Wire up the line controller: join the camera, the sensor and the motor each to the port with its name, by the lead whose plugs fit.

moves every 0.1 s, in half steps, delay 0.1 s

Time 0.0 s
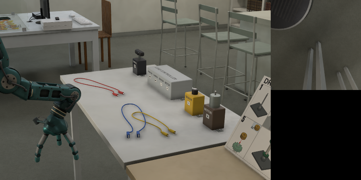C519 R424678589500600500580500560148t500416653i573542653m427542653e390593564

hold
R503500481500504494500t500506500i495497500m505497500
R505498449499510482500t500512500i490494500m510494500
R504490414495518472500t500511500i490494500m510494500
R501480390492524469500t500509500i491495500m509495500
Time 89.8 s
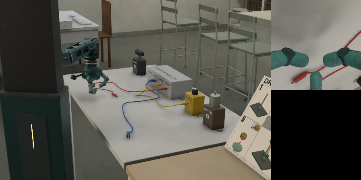C519 R451654711512587547522451585025t500479637i518510637m482510636e411596644

hold
R501500502
hold
R501500502
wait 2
R522502506496502501500
R547506512492506502500
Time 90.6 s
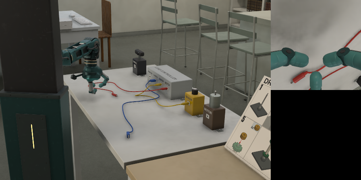C519 R451654712512588547522452585025t500479637i518510637m482510636e411596645

R560508517488506503500
R561508519488506503500
R560508521488506503500
R553510519488506503500
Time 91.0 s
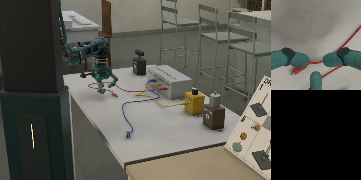C519 R465656716512591539528459587025t500479637i518510637m482510636e421594657

R534520512
R513526503496502501500
R502522499496500501500
R500510500490500503500
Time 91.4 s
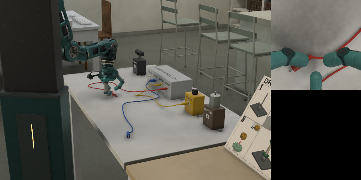C519 R469660717511593535530463588025t500479637i518510637m482510636e426593662

R501512504477500508500
R502518508464500512500
R504520507460500513500
R502518506462500512500
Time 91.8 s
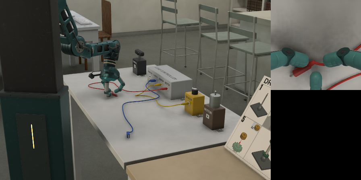C519 R469664717504599514531485594025t500479637i518510637m482510636e434587675

R501512502470500510500t500505500i496498500m504498500
Rt500505500i495497499
R497502497494500502500m504498500
Rt500504500i496497500m504498500
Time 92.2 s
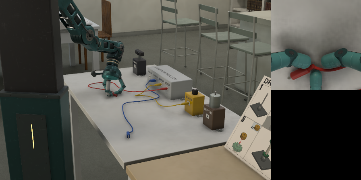C519 R469666717500600500532500595016t500484636i514508636m486508636e440580685

Rt500503500i496498500m504498500
Rt500504500m504498500
Rt500501499i498499499m502499499
Rt500503498i495497497m505497497
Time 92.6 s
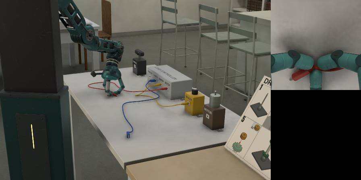C519 R469666717500600500532500595008t500487636i510506636m489506636e440580685

Rt500506496i492495494m508495494
R500498500t500504498i495497497m506497497
Rt500502500i499499500m502499499
R502496499m502499499
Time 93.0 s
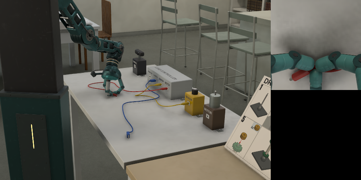C519 R469666717499600500532500595004t500488636i508504635m491505635e440580685

R500496500t500502499
R501494502
R506486509505500497500m502499499
R522470529516496490500t500502499
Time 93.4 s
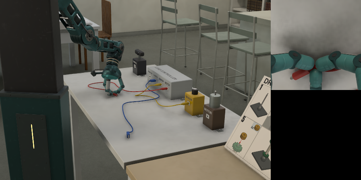C519 R470664718500600501532499595005t500488636i508505635m490506636e439581684

R532456541523494486500
R535450546524492483500
R528458536519494487500
R516476521510496491500
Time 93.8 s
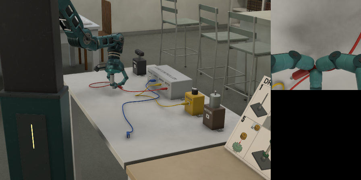C519 R477655727510598517526481595005t500488636i508505635m490506636e437583681

hold
hold
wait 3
R499502498
hold
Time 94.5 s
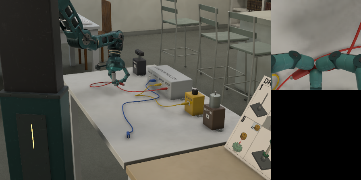C519 R477654727512598518525479595005t500488636i508505635m490506636e437583681

hold
hold
R518496483502490499500
R539494460502476499500
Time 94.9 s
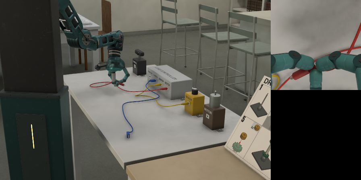C519 R478654726511598519523479595005t500488636i508505635m490506636e437584680

R561490440501464502500
R572484429501458502500
R578480419500454500500
R578478413498452499500
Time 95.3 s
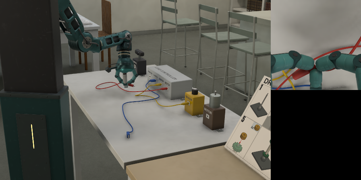C519 R492651712504597522495478597005t500488636i508505635m490506636e440586672

R577474411496452499500m503498499
R577472409495450497500t500503498m503498498
R579470408495448497500i498499498m504498498
R576470407495448495500
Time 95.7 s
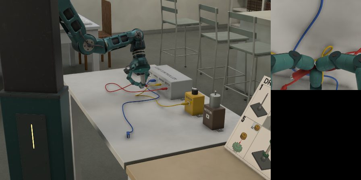C519 R507646696498598520465480592005t500488636i508505635m491505636e444586666

R580468406495448495500i498499499
R582468405494448493500m503498498
R578468406494446491500
R572470404494446491500t500503499
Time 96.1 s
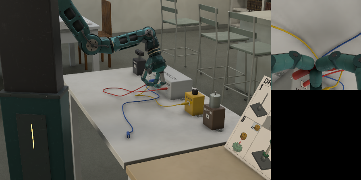C519 R525639673494599515429486569004t500488636i508504635m491505636e453584658

R571468402493448489500
R572468400491448490500
R572468404491448488500m503499499
R568468413491452488500t500502499i499499500m502499499
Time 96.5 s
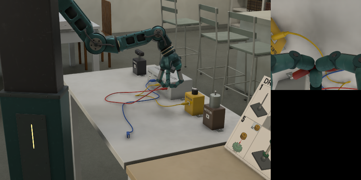C519 R541632653497600507408494539004t500488637i508504635m491505636e460580649

R556472431492462488500
R542478449494472491500i499500500m502499499
R521488471497484495500t500501499
Rm501499499
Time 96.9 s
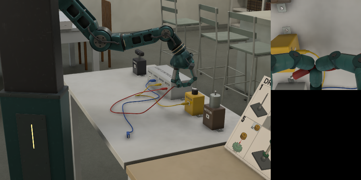C519 R550628641501600503402501518005t500488637i508504636m490506636e466576644

Ri501500500
hold
hold
hold
B502500497
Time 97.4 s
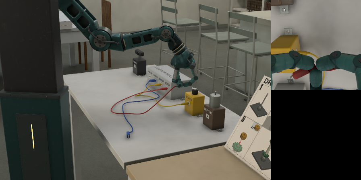C519 R550628641502600503402501518005t500488637i508505636m490506636e465577644

B508500487
B517500472
R501500502 B526499456
B533498442
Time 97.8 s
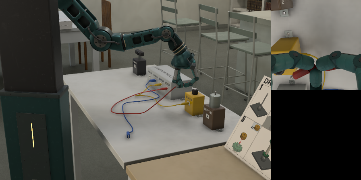C519 R551628638502600503403501523005t500488637i508505636m490506636e467577646

B538498433
B543497428
R501500498 B545497424
B545497422
